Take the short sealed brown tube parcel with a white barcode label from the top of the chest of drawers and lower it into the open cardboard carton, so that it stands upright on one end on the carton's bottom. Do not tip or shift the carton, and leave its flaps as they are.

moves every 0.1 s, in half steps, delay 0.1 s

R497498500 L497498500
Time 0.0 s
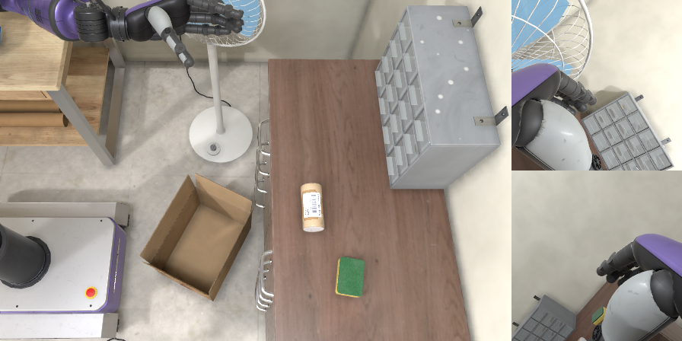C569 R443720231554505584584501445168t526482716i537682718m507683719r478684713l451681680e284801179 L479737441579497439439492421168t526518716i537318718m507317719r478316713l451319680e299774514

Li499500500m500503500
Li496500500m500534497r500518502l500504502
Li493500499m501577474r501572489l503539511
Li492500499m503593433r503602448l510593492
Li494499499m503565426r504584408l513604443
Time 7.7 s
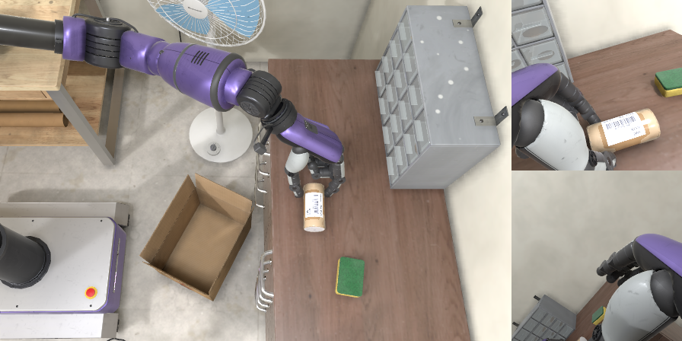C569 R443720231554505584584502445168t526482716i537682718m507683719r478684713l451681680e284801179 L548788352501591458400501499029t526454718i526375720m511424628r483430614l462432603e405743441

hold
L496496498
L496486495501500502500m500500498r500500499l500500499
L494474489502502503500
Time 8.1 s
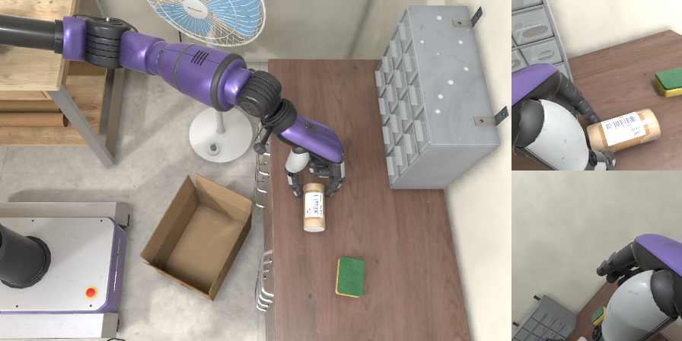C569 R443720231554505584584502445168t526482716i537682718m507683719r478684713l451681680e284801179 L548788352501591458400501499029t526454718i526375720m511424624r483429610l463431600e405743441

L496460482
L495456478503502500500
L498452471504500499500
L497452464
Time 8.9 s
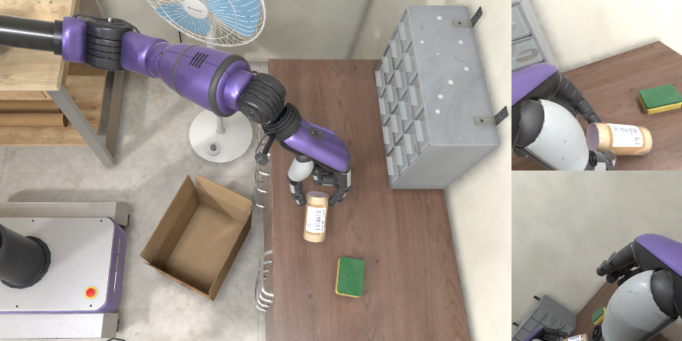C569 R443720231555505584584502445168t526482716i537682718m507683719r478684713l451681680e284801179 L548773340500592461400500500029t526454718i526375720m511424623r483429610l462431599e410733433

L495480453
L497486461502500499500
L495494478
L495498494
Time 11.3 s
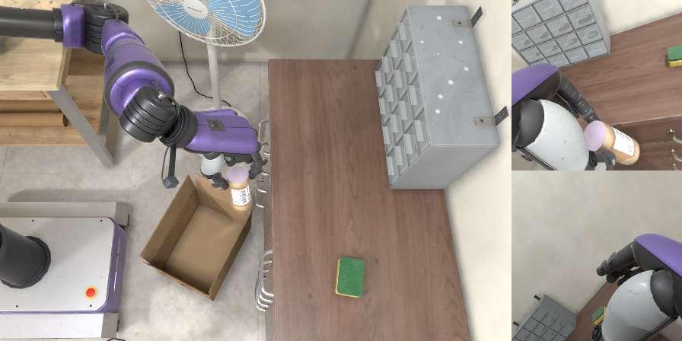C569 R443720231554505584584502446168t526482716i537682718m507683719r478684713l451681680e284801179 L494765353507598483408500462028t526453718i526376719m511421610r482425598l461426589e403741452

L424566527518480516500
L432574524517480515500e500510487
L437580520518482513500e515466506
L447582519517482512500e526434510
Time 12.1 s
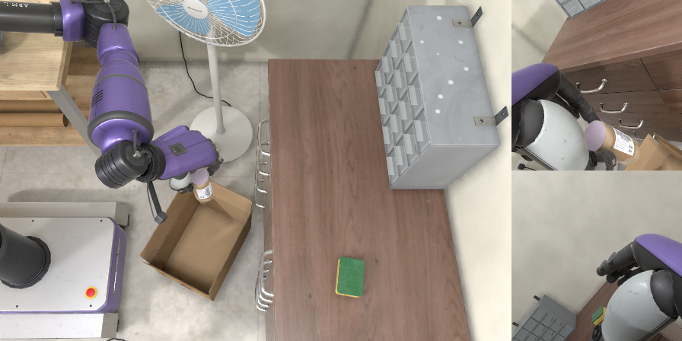C569 R443721231555505584584502445168t526482716i537682718m507683719r478684713l451681680e284801179 L467799364500600503424502436028t526453718i526376719m511421610r482425598l461426589e404737454

L479596506510488510500e523464464
L485596507505492506500e521460468
L490596503501496504500e517466474
L494586505e508494478
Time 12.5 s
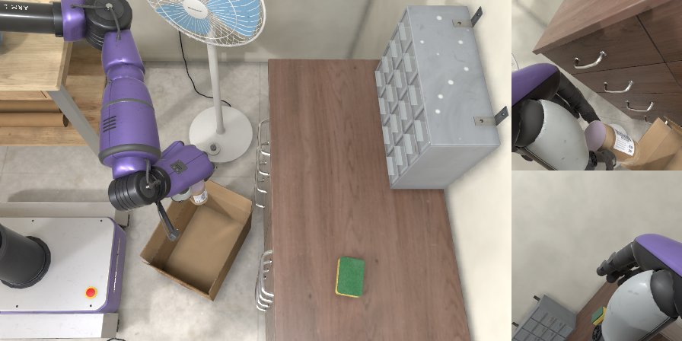C569 R443720231555506584584502445168t526482716i537682718m507683719r478684713l451681680e284801179 L463820366494599510431503428028t526453718i526376719m511421610r482425598l461426589e408730448

L494572502e498522484
L496540501
L497510500
hold
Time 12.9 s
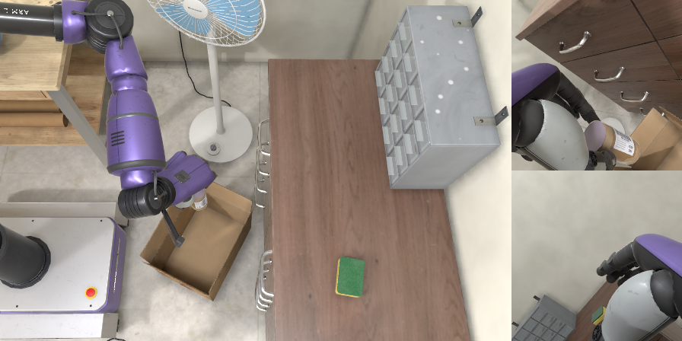C569 R444720231554506584584502445168t526482716i537682718m507683719r478684713l451681680e284801179 L462836367492599510431502428028t526453718i526376719m511421610r482425598l461426589e409731445

hold
R497500500 L497500500
R497506500e522508498 L497506500e492538493
R497516500e522518498 L497516500e482576497
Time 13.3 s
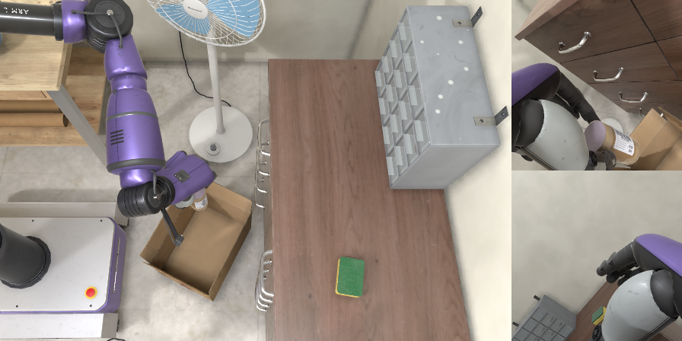C569 R443720231554505584584502445168t526482716i537682718m507683719r478684713l451681680e284801179 L462836366493599509431502428028t526453718i526376719m511421610r482425598l461426589e408731446

R497530500e522532498 L496534501t500487497i502513498m500500499e476604499
R499540498e520542499 L497544500e473616496
R499552498e514546502 L496554501e472622494
R497554500e511546504 L496558501e471618490
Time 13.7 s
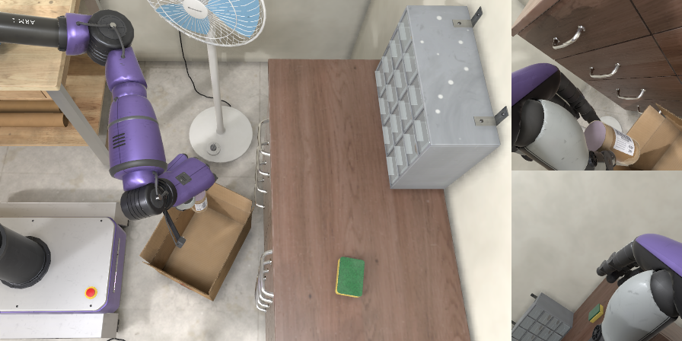C569 R443727231554506584584502445168t526482716i537682718m507683719r478684713l451681680e284807179 L462842366492599509431501428028t526453718i526376719m511421609r482425598l461426589e404749447

R497548500e514544502 L497552502e478602489
R497542500e520544499 L497544500e483588488
R496540498e523542497 L499538498e486582488
R496540498e523544497 L497542500e487584487
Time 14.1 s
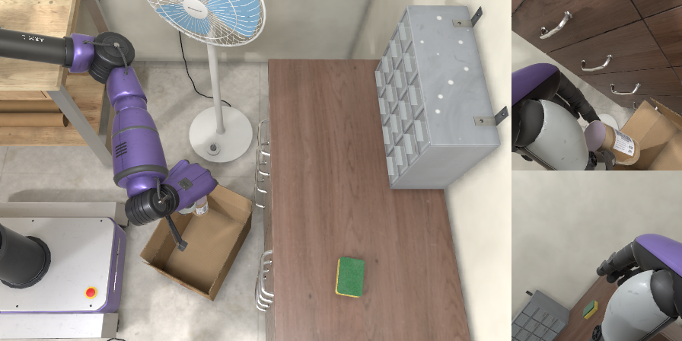C569 R444738231554505584584502445168t526482716i537682718m507683719r478684713l451681680e282816179 L461853366492599509431501428028t525453718i526376719m511421609r482425598l461426589e399770447

R497544500e522544498 L498546501502500499500e487582487
R498544501500500500500e520544497 L497546500e494570489
R497542500e520542497 L497542500e504554492
R496540498e520542497 L497540500e511542494
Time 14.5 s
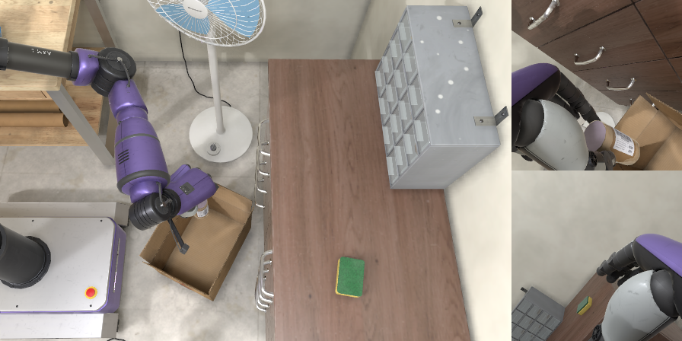C569 R444748231555506584584502445168t526482716i537682718m507683719r478684713l451681680e282825179 L461863367492599509431501428028t525453718i526376719m511421609r482425598l461426589e397786446

R496542498e519542495 L498540501e513538497
R499542498e521542494 L500540500e516536498
R497540500e519544495 L500540500e518534496
R497536500e523542494 L500536500e518532496
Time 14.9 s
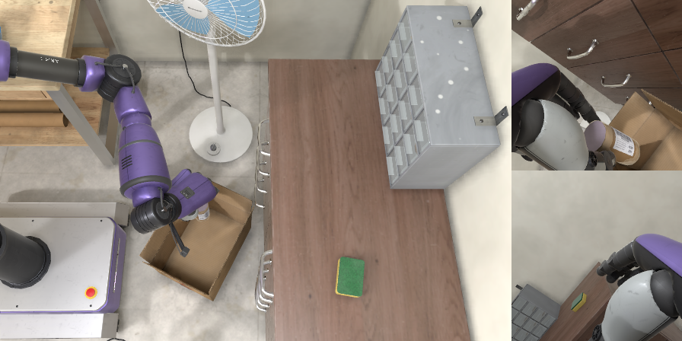C569 R444757231555506584584502445168t526482716i537682718m507683719r478684713l451681680e282834178 L461873366493599510431502428028t525453718i526376719m511421609r482425598l461426589e399795447

R497526500e528540490 L500524500500500500500e519530498
R497512500e528528490 L500512500e513520497
L500500500e508506494
hold
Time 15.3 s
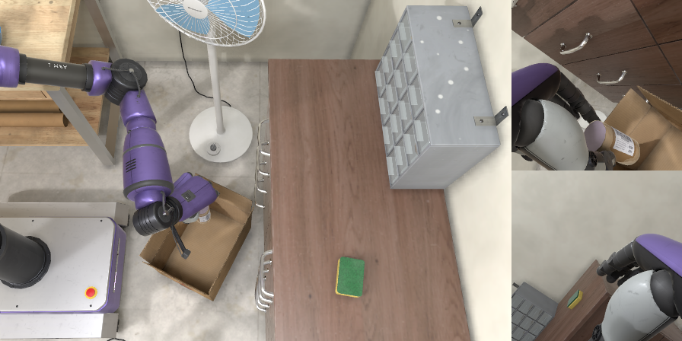C569 R444763231555506584584502445168t526482716i537682718m507683719r478684713l451681680e283842177 L462879366493599510431502428028t525453718i526376719m511421609r482425598l461426589e402801448

hold
hold
hold
L498528504
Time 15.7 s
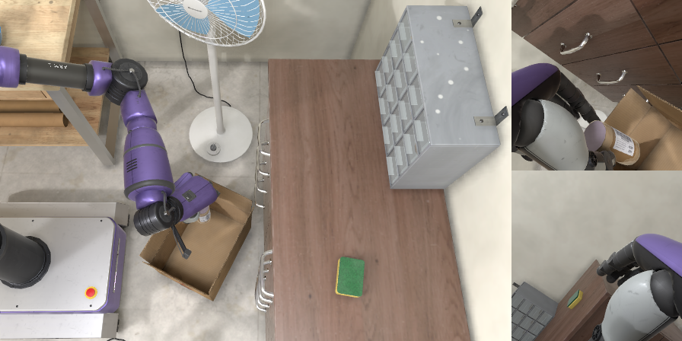C569 R443763231555506584584502445168t526482716i537682718m507683719r478684713l451681680e284842177 L462878366493599510431502428028t525453718i526376719m511421609r482425598l461426589e403800448

L499560508500498497500t501489498i501511498
L499590511t501490498i501510498e481534489
L498598507501498494500t501491498i501509498e482536487
L498602504501498494500e477540480
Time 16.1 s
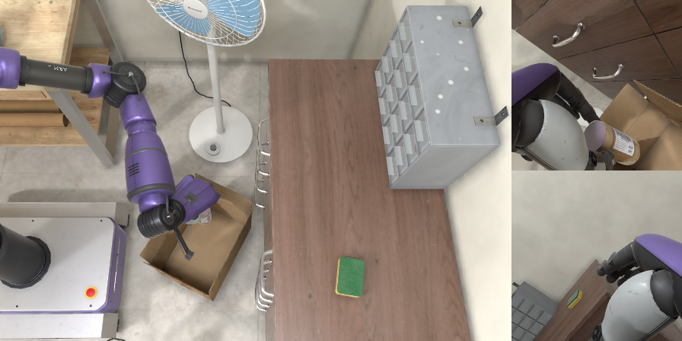C569 R443763231555506584584502445168t526482716i537682718m507683719r478684713l451681680e284842177 L462890368492599510432502427028t525453718i526376719m511421609r482425598l461426589e400804447

L494608502499498496500e473544476
L498606501t501492498i501508499e474542474
L496608501498500494500e473542473
L497608502e474540470
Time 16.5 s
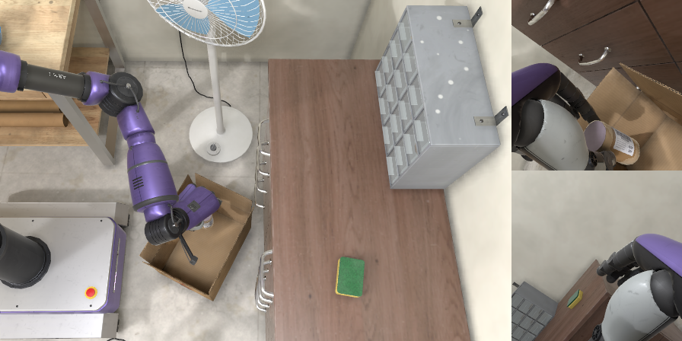C569 R443763231555506584584502445168t526482716i537682718m507683719r478684713l451681680e284842177 L462912369493599511433504426029t526453718i526376719m511421609r482425598l461426589e396812442

L497606500e474538464
L497606500t501492499e473540460
L497608500e472540456
L497606502e471540451
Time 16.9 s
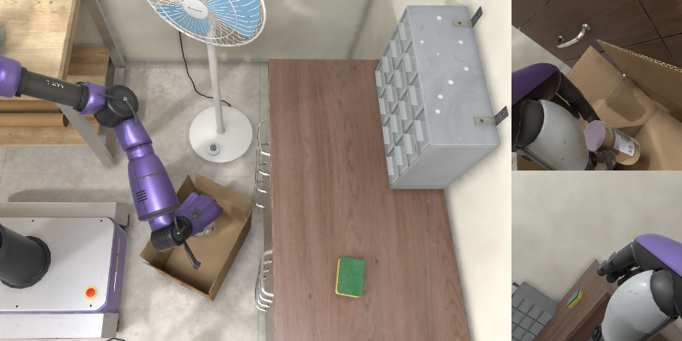C569 R443763231555506584584502445168t526482716i537682718m507683719r478684713l451681680e284842177 L462936369493599511433504426029t526453717i526376719m511421609r482425598l461426589e391820435

L497604500e471538444
L497600500e469536438
L497594500e469532432
L497582500e471528434
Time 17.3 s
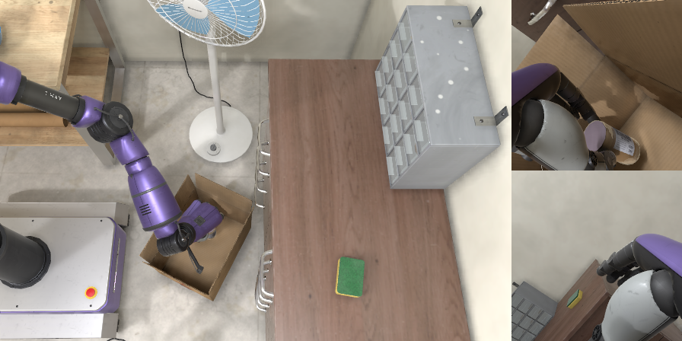C569 R443763231555506584584502445168t526482716i537682718m507683719r478684713l451681680e284842176 L462959369492599511433503426029t526453718i526376719m511421609r482425598l461426589e386827424

L497568500e473524437
L494550499
L497534500
L497524500
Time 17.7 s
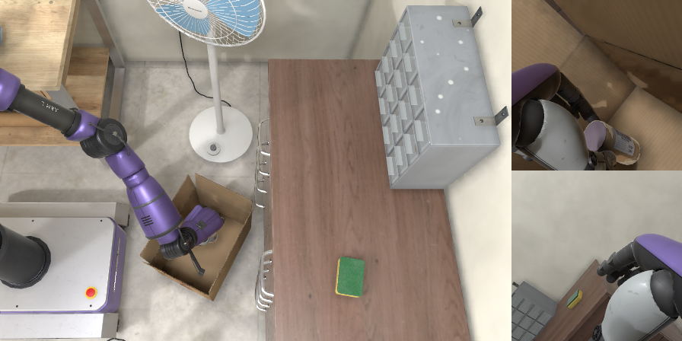C569 R443763231555506584584502445168t526482716i537682718m507683719r478684713l451681680e284842176 L462975369493599511433503426029t526453718i526376719m511421609r482425598l461426589e381831412

L497520500
L496516498
L497512500
hold
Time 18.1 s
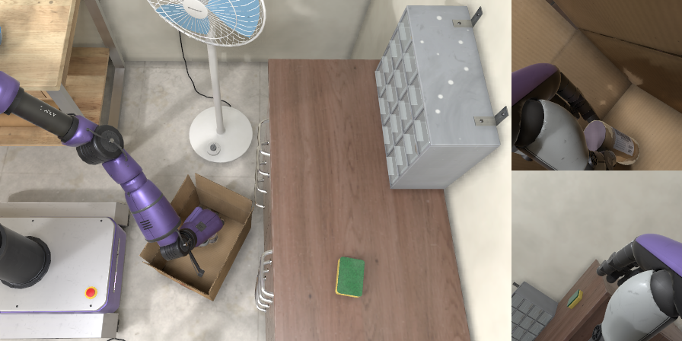C569 R443763231554506584584502445168t526482716i537682718m507683719r478684713l451681680e284842177 L463980369495599510433504426029t526453718i526376719m511421609r482425598l461426589e379832407

L497502500
hold
hold
R497498500 Lt500494499i500506499
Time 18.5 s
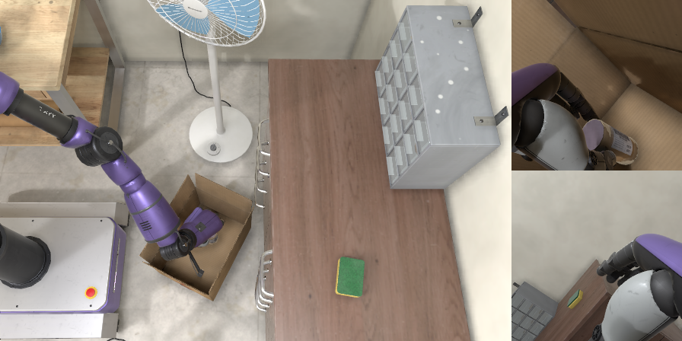C569 R443763231554506584584502445168t526482716i537682718m507683719r478684713l451681680e284842177 L462982369495599510433504426028t526453718i526376719m511421609r482425598l461426589e378833406

Lt500498500i500502500
Lt500501500i500499500l500500501
Lt500502500i500498500l500500501
Lt500504500i500497500l501500500
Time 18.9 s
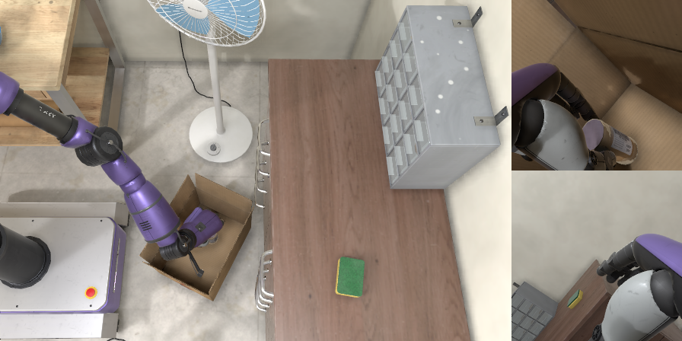C569 R443763231555506584584502445168t526482716i537682718m507683719r478684713l451681680e284842177 L463982369495599510433505426029t526453718i526375719m511421609r482425598l461426589e378833406

Lt500505500i500496500l501500500
L498496501t500513500i500490500m500502509r501504505l501503506
Li500492500m500504513r500502505l502504509
Li500497500m500503513r500503511l501502505
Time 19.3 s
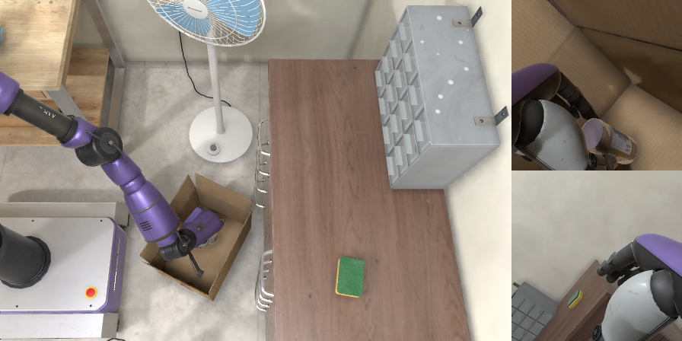C569 R443763231554506584584502445168t526482716i537682718m507683719r478684713l451681680e284842177 L462982369495599510433505426039t526461718i526369719m511422611r482426599l461427590e378833406

Li500503500m500500511r500502507l502503506
L498494501r500501504l502503505
L498478501m500499505r500500504l502502505
L498456501r500500504l501500503
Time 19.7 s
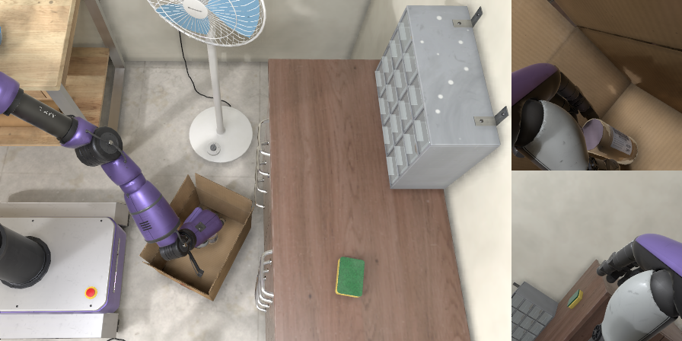C569 R443763231554506584584502445168t526482716i537682718m507683719r478684713l451681680e284842177 L462982369495599510433505426047t526468718i526367719m511424628r483429609l463432600e378833406

L500434500t501500500l500499502e523484538
L500422500r500500504l500499502e526478543
L501410502e528476544
L501404502e528474542
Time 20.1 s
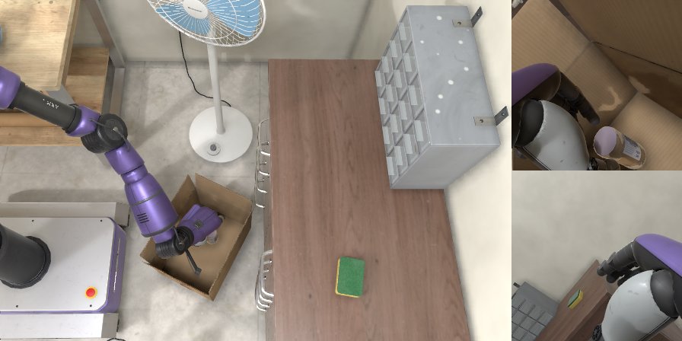C569 R443763231555505584584502445168t526482716i537682718m507683719r478684713l451681680e283842177 L462969369498599510433506426047t526468718i526368719m511424630r483429614l462432603e382830419

L501400502e529472536
L500400500r500501500e526472530
L501398502e527470524
L501398502e527468522
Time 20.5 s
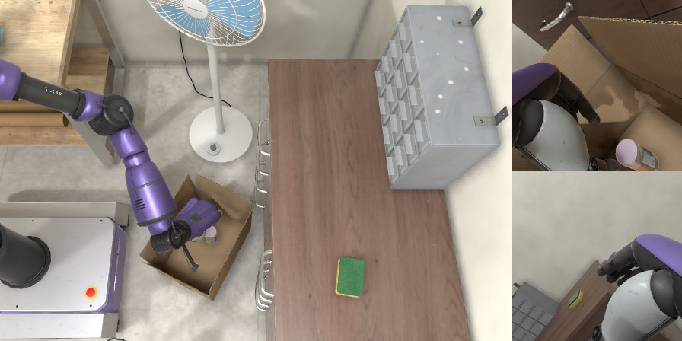C569 R443763231554505584584502445168t526482716i537682718m507683719r478684713l451681680e283842177 L462948369498600509433506426047t526468718i526368719m511424630r483429615l462432604e387824433

L500398500e526468517
L500398500e526468513
L502396499e526468510
L500398500e526468507
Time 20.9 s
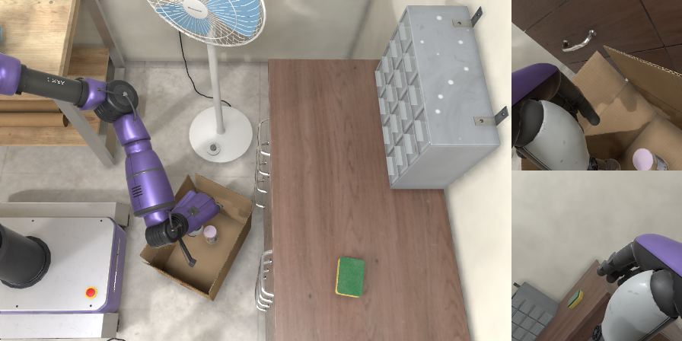C569 R443763231554505584584502445168t526482716i537682718m507683719r478684713l451681680e283842177 L462926369498600509433505426047t526468718i526368719m511424630r483430615l463432604e392817442

L500398500e527468504
L501400502e525466503
L500410500e523470500
L500428500e521476494
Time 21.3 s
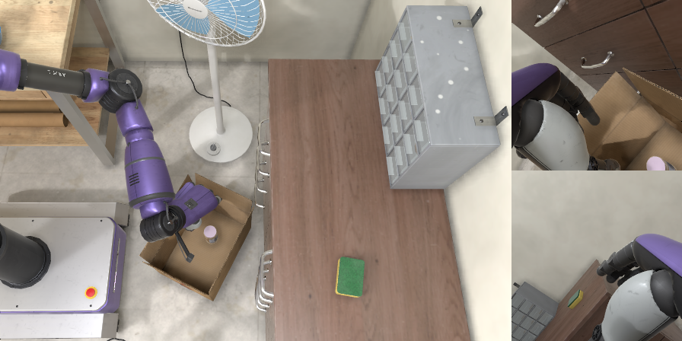C569 R443763231554505584584502445168t526482716i537682718m507683719r478684713l451681680e283842177 L462905369498600509433505426047t526468718i526368719m511424630r483430615l463432604e396810447

L498458501
hold
hold
hold
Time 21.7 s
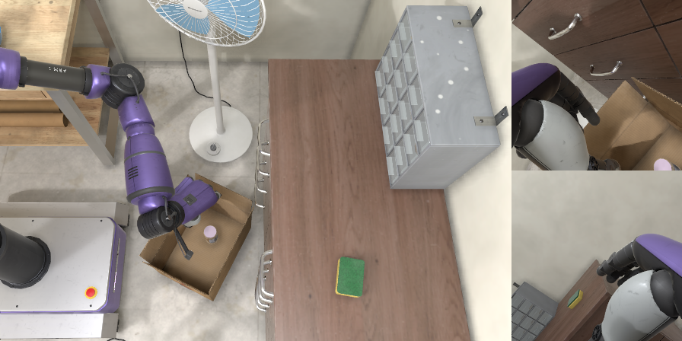C569 R443763231555506584584502445168t526482716i537682718m507683719r478684713l451681680e284842177 L462895369496599510433505426047t526468718i526368719m511424630r483430615l463432604e399807448

hold
hold
hold
hold
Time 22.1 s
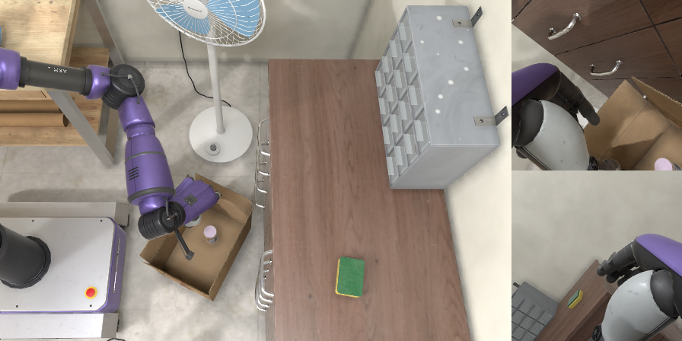C569 R443763231554506584584502445168t526482716i537682718m507683719r478684713l451681680e284842177 L462895369495599510433504426047t526468718i526368719m511424630r483430615l463432604e399807447

hold
hold
hold
hold
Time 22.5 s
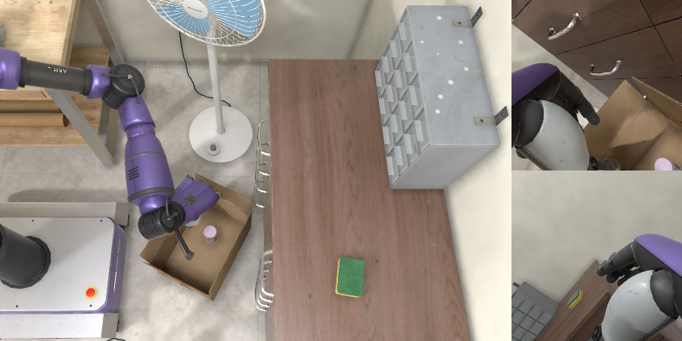C569 R443763231554506584584502445168t526482716i537682718m507683719r478684713l451681680e284842177 L462895369495599510433505426047t526468718i526368719m511424630r483430615l463432604e399807447

hold
hold
hold
hold
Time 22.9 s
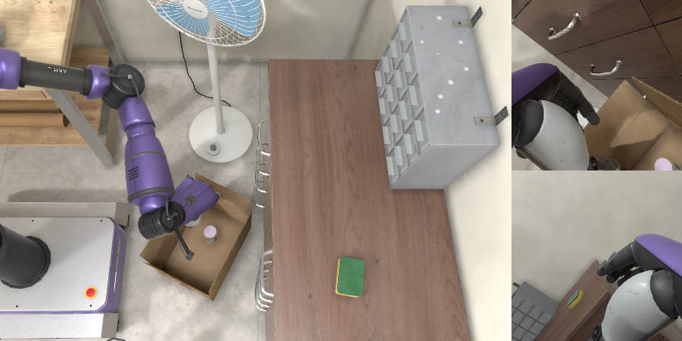C569 R443763231554506584584502445168t526482716i537682718m507683719r478684713l451681680e284842177 L462895369495599510433505426047t526468718i526368719m511424630r483430615l463432604e399807447

hold
hold
hold
hold
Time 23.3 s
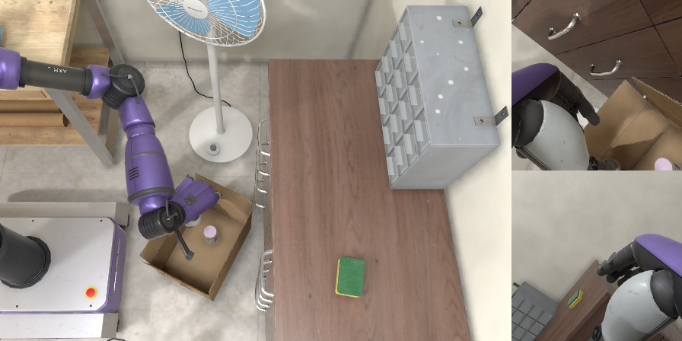C569 R443763231554506584584502445168t526482716i537682718m507683719r478684713l451681680e284842177 L462895369495599510433505426047t526468718i526368719m511424630r483430615l463432604e399807447

done
